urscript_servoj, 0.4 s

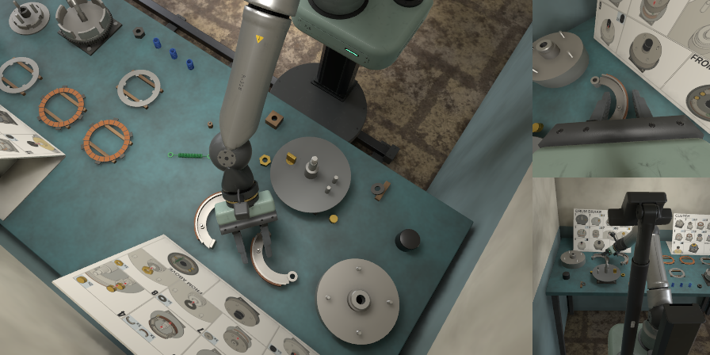R joints -7 46 4 88 -104 -28 -106, 722 228 51, 47 58 -67, 77 -63 0, 39. Torso joints 485. Camera 811 318 863, -27 -19 -94, -58 81 0
servoj([-0.1247, 0.8023, 0.0680, 1.5340, -1.8120, -0.4858, -1.8585])
rq_move(165)
set_torso([0.485])

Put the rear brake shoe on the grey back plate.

servoj([-0.1106, 0.8619, 0.0970, 1.5136, -1.7615, -0.4593, -1.9325])
